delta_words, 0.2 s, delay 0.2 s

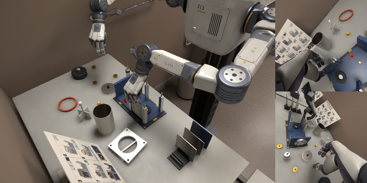R -201 581 879, 0 100 0, -10 0 -100, 28, tips 15 25 124, 23 69 125, 6 68 125, -10 41 66, -21 39 59. L -27 651 597, 21 98 1, 81 -17 56, 14, tips 16 -31 124, 22 -61 124, 5 -60 123, -10 -40 66, -21 -39 59. Base. Camera 1678, -2 71 70, 100 3 0

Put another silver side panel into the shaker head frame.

R right 0 open 1t500500500i500500500m499501500r500500500l500500500 L right 2 up 10 near 1 open 4t499501500i501498501m501497502r500500500l500500500
